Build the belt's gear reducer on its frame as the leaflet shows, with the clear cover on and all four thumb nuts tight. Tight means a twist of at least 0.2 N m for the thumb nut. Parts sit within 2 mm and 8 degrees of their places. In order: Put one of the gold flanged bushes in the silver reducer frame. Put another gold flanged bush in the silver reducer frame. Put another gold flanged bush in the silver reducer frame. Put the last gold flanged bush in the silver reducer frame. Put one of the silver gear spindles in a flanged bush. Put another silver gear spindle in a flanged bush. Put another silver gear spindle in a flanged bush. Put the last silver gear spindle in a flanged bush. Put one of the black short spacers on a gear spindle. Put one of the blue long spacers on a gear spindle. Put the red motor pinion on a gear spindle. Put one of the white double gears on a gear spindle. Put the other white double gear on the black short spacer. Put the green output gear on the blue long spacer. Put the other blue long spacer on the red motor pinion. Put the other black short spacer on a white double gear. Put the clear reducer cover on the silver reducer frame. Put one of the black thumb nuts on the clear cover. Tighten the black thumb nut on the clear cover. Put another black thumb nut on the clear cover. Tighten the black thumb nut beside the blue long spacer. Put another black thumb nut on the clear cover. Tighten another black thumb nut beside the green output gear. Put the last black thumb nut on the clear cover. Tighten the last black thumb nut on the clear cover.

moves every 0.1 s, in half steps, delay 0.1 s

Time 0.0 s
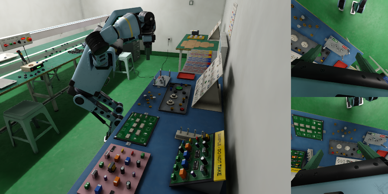C531 R501589520500600500492500600110e437557483 L506603601500600500491500600110e491582668

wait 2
B501497498
B502494495
B504491492
B505488490
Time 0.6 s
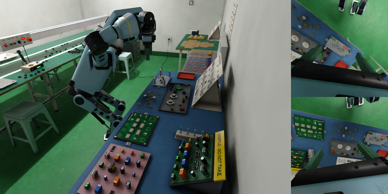C531 R500588516500600500493500600110e436557480 L506603597500600500492500600110e493582665

B505486488
B506483486
B507480484
B508478481
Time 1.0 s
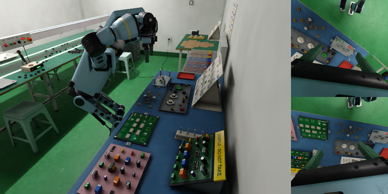C531 R499588505500600500498500600110e434557472 L509603586500600500496500600110e498582654

B509476479
B510474478
B511471476
B511469474
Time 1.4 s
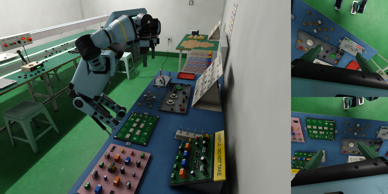C531 R497588487500600500504500600110e430557458 L512603567500600500503500600110e506582636

B511468473
B512466472
B513464470
B513463469
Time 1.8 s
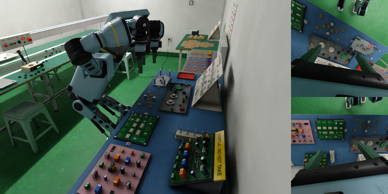C531 R493588465500600500513500599110e423557441 L514603543500600500512500599110e514582612

B513463469
B514462468
B514461467
B514460466
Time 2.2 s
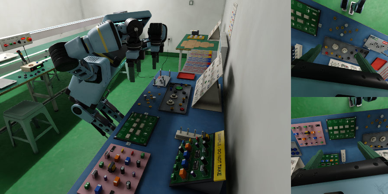C531 R485588439500600500523500597110e413557423 L514603515500600500521500598110e521582584

B514460467
B514460467
B514460467
B514461467
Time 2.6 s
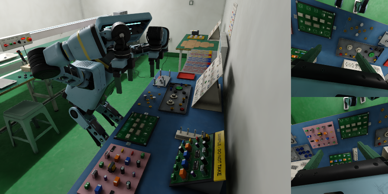C531 R474589414500600500533500595110e401557406 L511603486500600500531500595110e525582554

B514462468
B514463468
B513463469
B512465471
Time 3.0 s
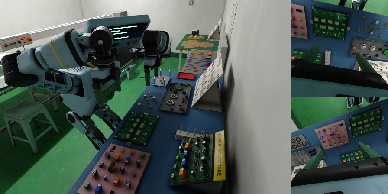C531 R462589391500600500542500591110e388557390 L506603459500600500541500591110e526582526

B512466472
B512468473
B511470474
B510472476
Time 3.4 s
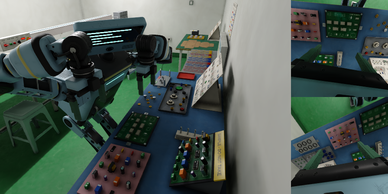C531 R450589373500600500549500587110e376557378 L499603437500600500548500588110e525582501

B510473478
B509476480
B508478482
B507481484
